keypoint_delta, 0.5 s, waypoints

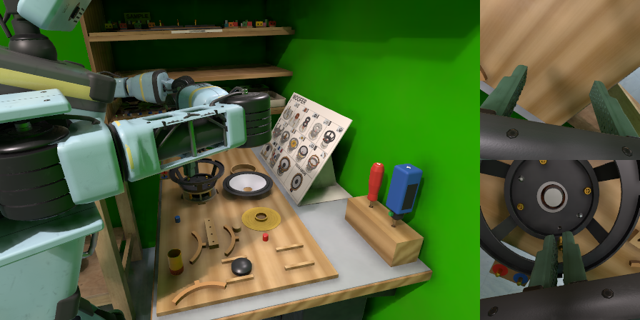R -168 391 777, 0 100 -1, 85 0 -53, 8. L -207 386 1036, 0 100 0, -73 0 -69, 72. Base. Camera 505, -1 42 91, 100 3 0

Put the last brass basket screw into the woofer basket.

R501518500506501497493501505 L501500499498499501498500501 B500500500
